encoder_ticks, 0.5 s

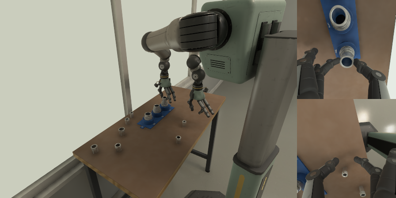R joints 77 23 -119 125 -68 -28 10, 284 -99 86, -2 0 -100, -100 0 2, 38, tips 0 -29 145, 23 103 129, 0 27 146, -23 103 129. L joints 81 -10 -114 56 -67 6 -21, 541 -71 102, -2 1 -100, 100 0 -2, 30, tips 0 25 145, 23 -79 145, 0 -22 146, -23 -78 145. Torso joints 932. Base. Camera -272 716 645, 71 -55 -44, -63 -77 -5
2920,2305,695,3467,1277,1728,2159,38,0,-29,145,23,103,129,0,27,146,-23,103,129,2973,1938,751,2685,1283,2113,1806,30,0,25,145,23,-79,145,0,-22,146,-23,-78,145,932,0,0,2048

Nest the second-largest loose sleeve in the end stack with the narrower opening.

2920,2305,695,3467,1277,1728,2159,37,0,-29,145,23,103,129,0,27,147,-23,104,129,2953,1929,738,2657,1298,2112,1793,15,0,16,142,23,-79,144,0,-8,142,-23,-78,145,932,0,0,2048
